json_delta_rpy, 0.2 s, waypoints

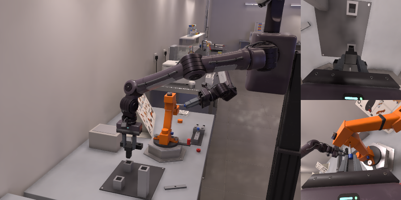R 414 71 1073, 78 51 -37, 5 -64 -77, 15. L 605 385 932, 1 -5 -100, 100 9 0, 35. Base. Camera 98 1473 1525, 34 -90 -29, -93 -36 4

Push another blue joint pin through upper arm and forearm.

{"right": {"position": {"x": 3.5, "y": -1.2, "z": -0.6}, "grip": 0.00}, "left": {"position": {"x": 0.3, "y": -0.3, "z": 0.5}, "rotation": {"roll": 0.0, "pitch": 0.4, "yaw": 0.0}, "grip": 0.00}, "base": {"forward": -0.3, "left": 0.0, "turn_left": 0.0}}
